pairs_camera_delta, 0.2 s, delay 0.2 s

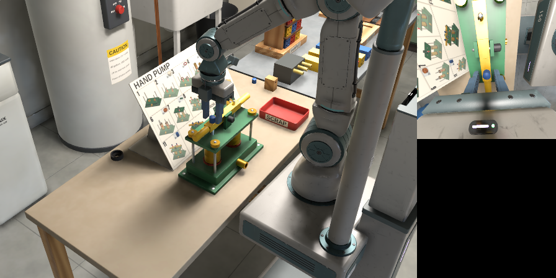R 11 -64 1314, 0 79 62, 81 36 -46, 34. Base. Camera 965, 0 -79 -61

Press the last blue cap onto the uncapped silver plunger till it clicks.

position x=+28 y=-58 z=+8 | base forward=+0 left=+0 turn_left=+0.0
